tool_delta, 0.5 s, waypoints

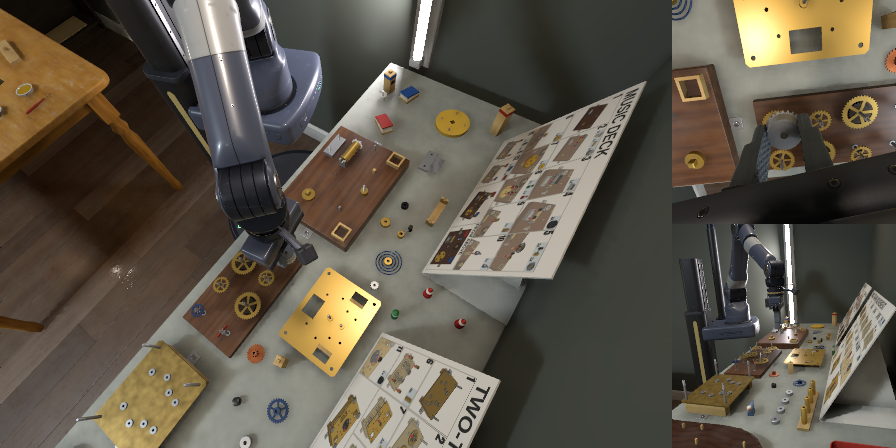R -139 581 215, 0 100 -2, -43 -2 -90, 29. Base. Camera 720, -7 90 42, 100 8 0

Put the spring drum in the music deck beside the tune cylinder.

R518317497501500500490 B500500500
